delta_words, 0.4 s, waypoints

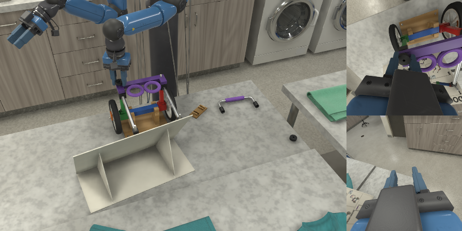R -579 647 1093, -61 42 -67, -74 0 67, 40. L -208 799 1056, -1 100 0, 99 1 -14, 29. Base. Camera 1062, 0 68 73, 100 0 0

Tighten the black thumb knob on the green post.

R right 0 L near 1 tipaway 0 open 16 B500500500
